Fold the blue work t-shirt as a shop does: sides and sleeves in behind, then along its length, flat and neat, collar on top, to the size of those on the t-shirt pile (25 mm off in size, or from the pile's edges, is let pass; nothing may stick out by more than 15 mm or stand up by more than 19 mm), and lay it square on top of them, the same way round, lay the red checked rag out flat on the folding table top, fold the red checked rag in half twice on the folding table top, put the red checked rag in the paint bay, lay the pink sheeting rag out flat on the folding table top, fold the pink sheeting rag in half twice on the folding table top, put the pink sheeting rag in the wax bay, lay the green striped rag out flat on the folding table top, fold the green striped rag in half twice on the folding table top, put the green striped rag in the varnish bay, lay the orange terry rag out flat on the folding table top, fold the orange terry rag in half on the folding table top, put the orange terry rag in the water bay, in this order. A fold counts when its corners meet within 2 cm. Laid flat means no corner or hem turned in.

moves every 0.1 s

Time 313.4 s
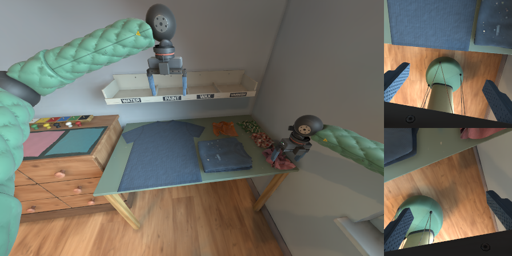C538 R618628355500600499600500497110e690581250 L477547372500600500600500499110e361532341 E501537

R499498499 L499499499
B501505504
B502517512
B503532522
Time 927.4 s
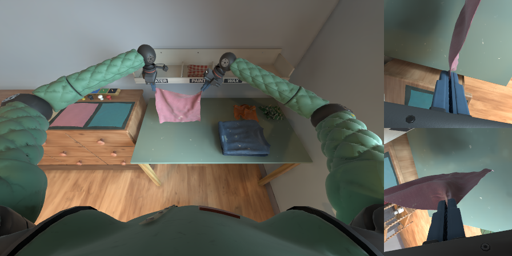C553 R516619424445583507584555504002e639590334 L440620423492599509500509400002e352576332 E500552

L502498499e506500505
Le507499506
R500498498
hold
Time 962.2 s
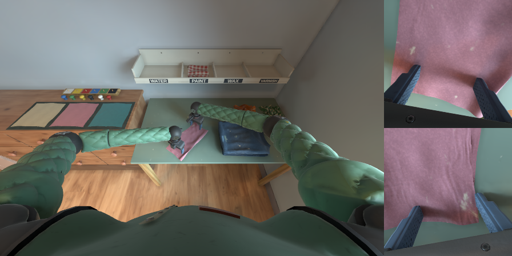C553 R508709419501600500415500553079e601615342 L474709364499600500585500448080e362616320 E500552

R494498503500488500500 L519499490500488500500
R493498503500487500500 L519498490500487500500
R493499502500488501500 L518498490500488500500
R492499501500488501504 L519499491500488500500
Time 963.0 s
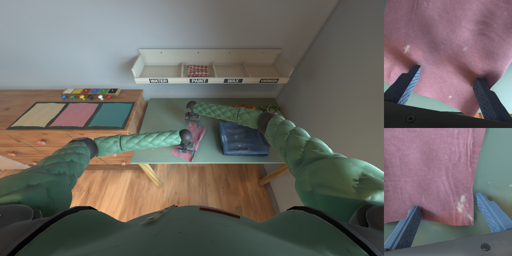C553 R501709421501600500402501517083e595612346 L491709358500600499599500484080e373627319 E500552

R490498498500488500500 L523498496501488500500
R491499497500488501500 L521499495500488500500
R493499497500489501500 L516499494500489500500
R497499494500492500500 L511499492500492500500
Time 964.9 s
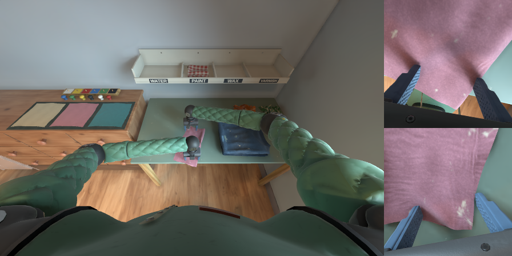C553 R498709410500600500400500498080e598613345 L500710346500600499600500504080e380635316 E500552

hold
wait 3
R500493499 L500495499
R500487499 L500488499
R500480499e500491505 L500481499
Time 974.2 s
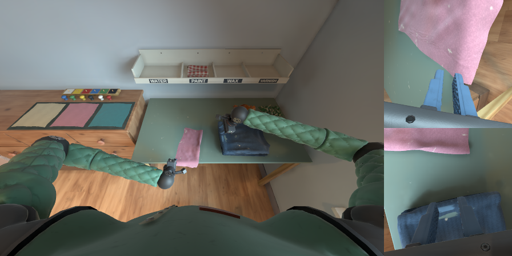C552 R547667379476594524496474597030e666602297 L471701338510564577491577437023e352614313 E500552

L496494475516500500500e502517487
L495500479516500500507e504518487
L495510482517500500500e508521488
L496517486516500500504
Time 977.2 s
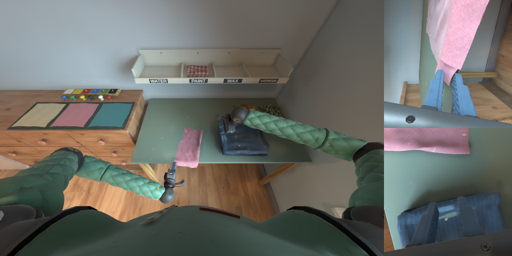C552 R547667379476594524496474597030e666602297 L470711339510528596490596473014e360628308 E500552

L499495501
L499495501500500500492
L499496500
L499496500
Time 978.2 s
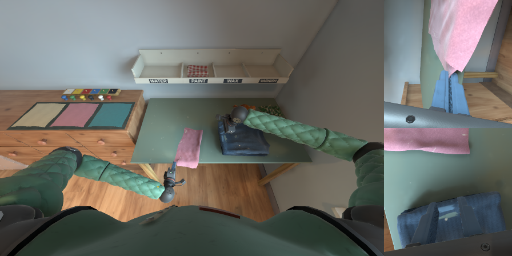C552 R547667379476594524496474597030e666602297 L470709340510528596490596473002e359627308 E500552

hold
L500498499
hold
hold
hold
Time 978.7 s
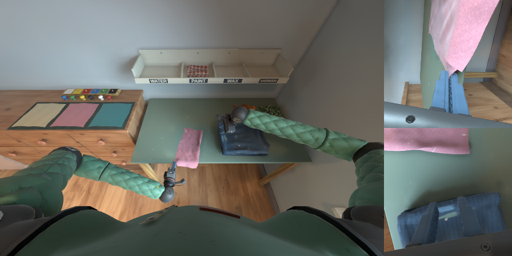C552 R547667379476594524496474597030e666602297 L470708340510528596490596473002e359627308 E500552

L499496499498500500500
L498492500495500500500
R498497499 L498487502491500500500e491484507
L498483504489500500500e489479509
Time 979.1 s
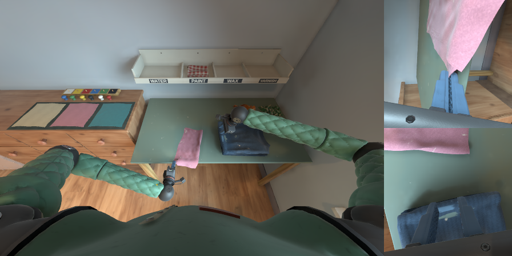C552 R547667379476594524496474597030e666602297 L469705341510535593490593466002e357624309 E500552

R498496499501500501500 L497480505488500500500e487478508
R499496499 L497479505488500500500e487478507
R499495499501502502500 L497476506489500499500e487476508
R498495499501503504500 L497474507490500499500e488475508
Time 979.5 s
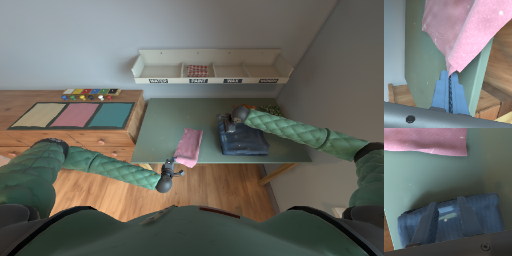C552 R547665379474593526498473596030e667602297 L468696343510551585491586450002e351614312 E500552

R497495498501504505500 L497473509490500500500e489474508
R497493499501504505500 L496472512490500500500e489472509
R497493499500504505500 L496470513490500500500e490471510
R497493498500504506500 L497469513490500500500e491471510
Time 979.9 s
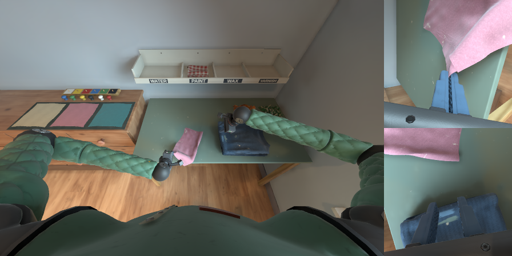C552 R546663379469591528505472596030e668602294 L467684348510563577491577437002e346602315 E500552

R498492498501504506500 L498468515490500500500e492469511
R498492499501504505500 L498470515490500500500e494471510
R498491499501504505500 L498468515490500500500e495469511
R497491498501504506500 L499468515491500500500
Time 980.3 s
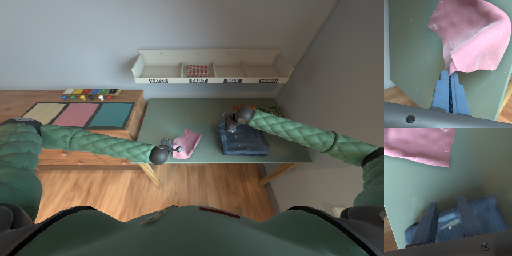C552 R545660379463588531514472595030e670601291 L466671355510574566491567426002e342590319 E500552

R497491498500504506500 L500466516492500500500
R496491499500504506500 L500466517493500500500
R496491499500504506500 L500465518493500500500e499470511
R496491499500504506500 L500465519493500500500e501469512
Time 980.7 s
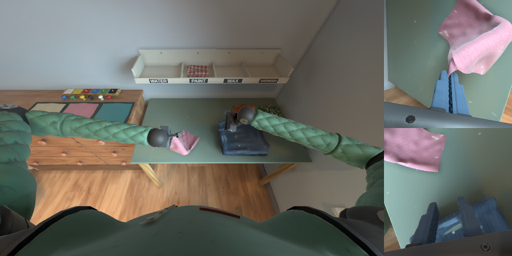C552 R544657379457584533522474594030e671601288 L467656363510581557491558419002e341577322 E500552

R496491499499504506500 L501466519493500500500e502471511
R496490499500503506500 L500465520493500500500
R496490499500503506500 L499465520493500500500
R495491498500504506500 L498467518493500500500
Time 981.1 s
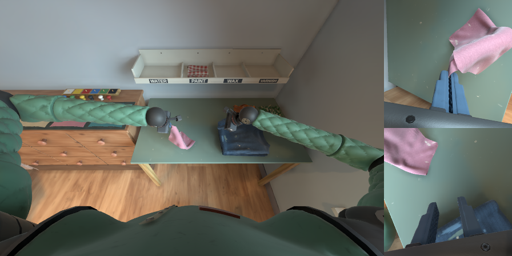C552 R542653379452580535529477593030e672601286 L467642372510587548491549413002e340565325 E500552

R495491498499504506500 L498465518493500500500
R495491499500503507500 L498465518493500500500e503476507
R494492500500503506500 L499468517493500499500e504476507
R494493499500504505500 L500469517494500499500e503481506
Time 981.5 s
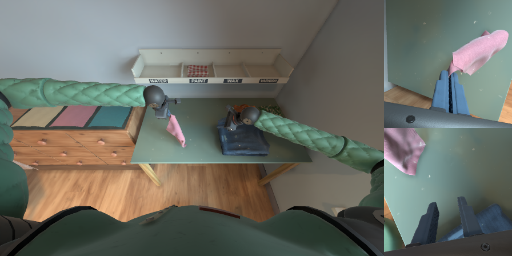C552 R540650379446576537536481591030e673602284 L466628380510592539491540409002e341554327 E500552

R495493499499504505500 L501469517495500498500e503485505
R495493499499503505500 L502469517495500497500
R495492499500502504500 L502469517496500496500
R494493499499503503500 L501471516496500495500
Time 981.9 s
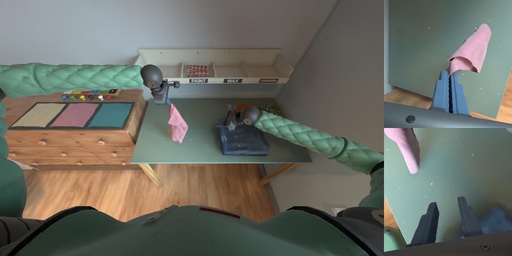C552 R538647379443572539542484589030e672603283 L467614388514594532492533406002e341548328 E500552

R494494499499503504500 L501471516497501496500
R494494499500503504500 L501470516497501496500
R495494499500503504500e497504502 L502472515496500496500e506490506
R495494499499502504500e496505503 L502472514496500496500e506490506
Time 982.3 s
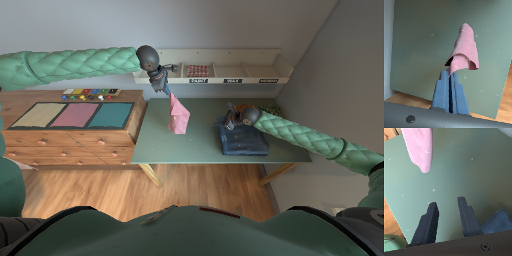C552 R536645379441569541547488588030e672604283 L468602395520594526493528404002e342543329 E500552

R495495499499502504500e495506503 L502471515496500496500e507492507
R494495498499503504500 L502472516496501496500e507494507
R494495499499503503500 L502472515496501496500
R494496499500503503500 L502473514496500496500
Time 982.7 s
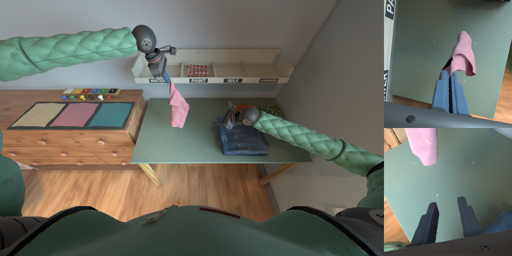C553 R534643379439567542551493586030e671606282 L469590403526594520494522403002e344538331 E500552

R495496499500502503500 L502479511497500496500
R495497499500501503500 L502485507498500497500
R497498499500501501500 L501492503
L500496500
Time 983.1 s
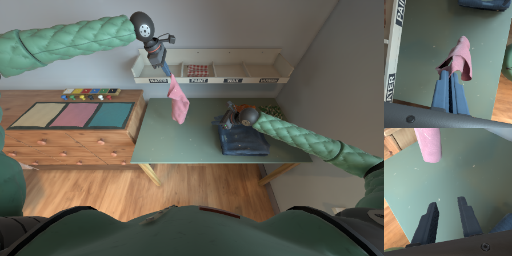C553 R532642379437565544553494585030e670608282 L471584406530594517495519402002e346537332 E500552

hold
hold
hold
hold
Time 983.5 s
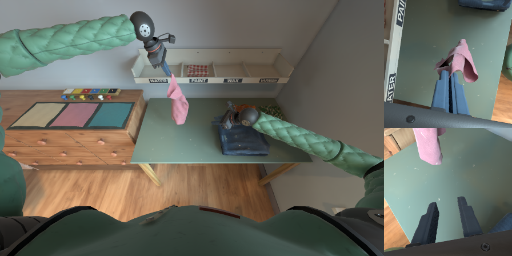C553 R532642379438565544553494584030e670608282 L471583407530594517495519402002e346537332 E500552

hold
hold
hold
hold
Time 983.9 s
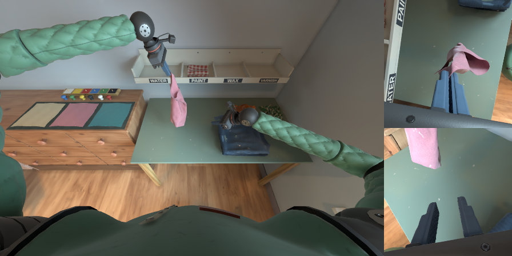C553 R532642379438565544553494584030e670608282 L471583407530594517495519402002e346537332 E500552

hold
hold
hold
hold
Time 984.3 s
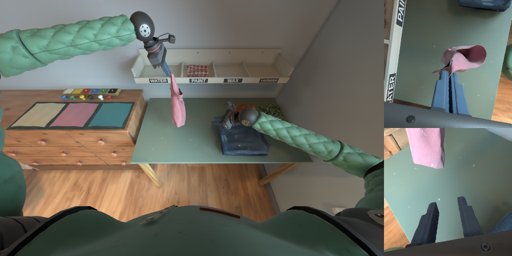C553 R532642379438565544553494584030e670608282 L471583407530594517495519402002e346537332 E500552

hold
hold
hold
hold
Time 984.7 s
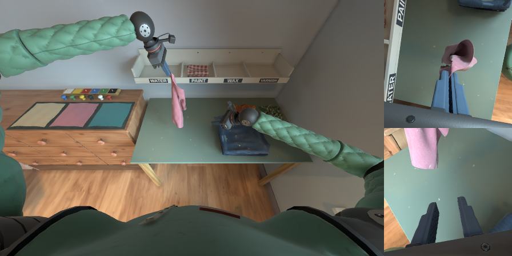C553 R532642379438565544553494584030e670608282 L471583407530594517495519402002e346537332 E500552

hold
hold
hold
hold
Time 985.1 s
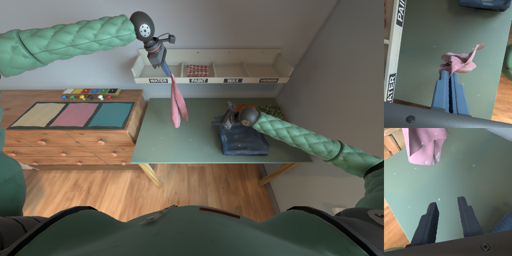C553 R532642379438565544553494584030e670608282 L471583407530594517495519402002e346537332 E500552

hold
hold
hold
hold
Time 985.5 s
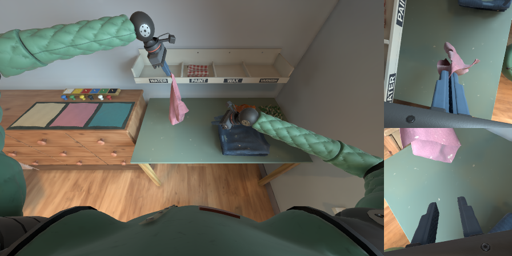C553 R532642379438565544553494584030e670608282 L471583407530594517495519402002e346537332 E500552

hold
hold
hold
hold
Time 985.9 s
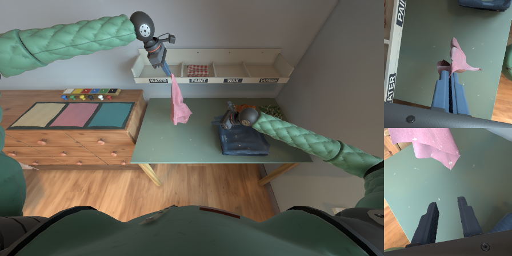C553 R532642379438565544553494584030e670608282 L471583407530594517495519402002e346537332 E500552

hold
hold
hold
hold
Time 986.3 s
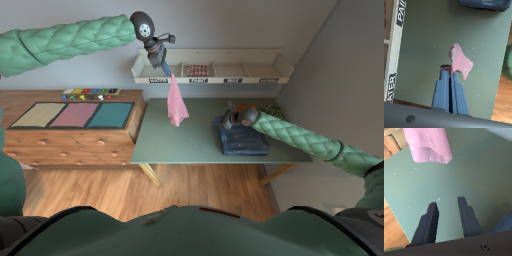C553 R532642379438565544553494584030e670608282 L471583407530594517495519402002e346537332 E500552

hold
hold
hold
hold
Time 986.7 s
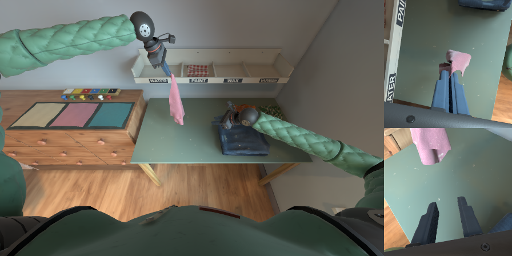C553 R532642379438565544553494584030e670608282 L471583407530594517495519402002e346537332 E500552

hold
hold
hold
hold
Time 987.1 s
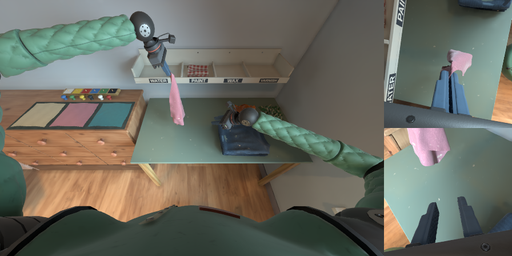C553 R532642379438565544553494584030e670608282 L471583407530594517495519402002e346537332 E500552

hold
hold
hold
hold
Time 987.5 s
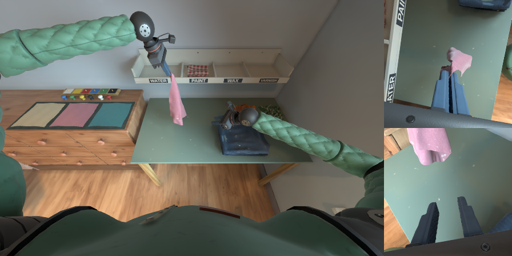C553 R532642379438565544553494584030e670608282 L471583407530594517495519402002e346537332 E500552

hold
hold
hold
hold
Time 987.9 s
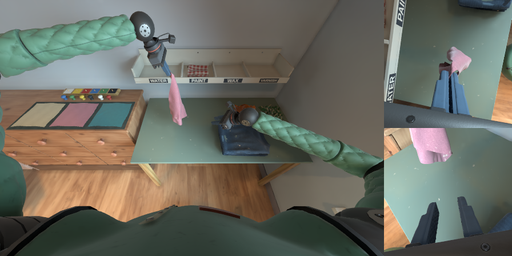C553 R532642379438565544553494584030e670608282 L471583407530594517495519402002e346537332 E500552

hold
hold
hold
hold
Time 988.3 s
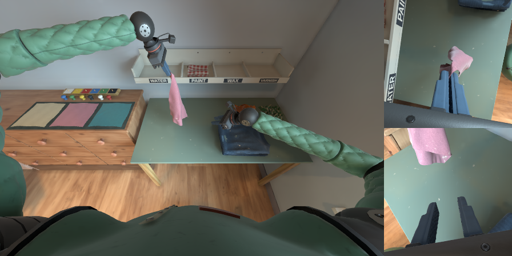C553 R532642379438565544553494584030e670608282 L471583407530594517495519402002e346537332 E500552

hold
hold
hold
hold
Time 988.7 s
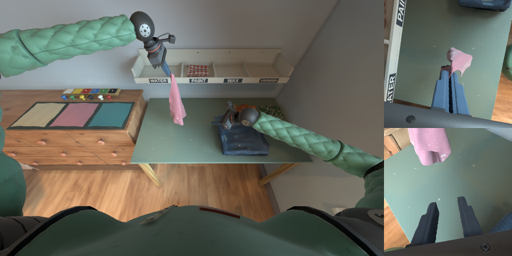C553 R532642379438565544553494584030e670608282 L471583407530594517495519402002e346537332 E500552

hold
hold
hold
hold
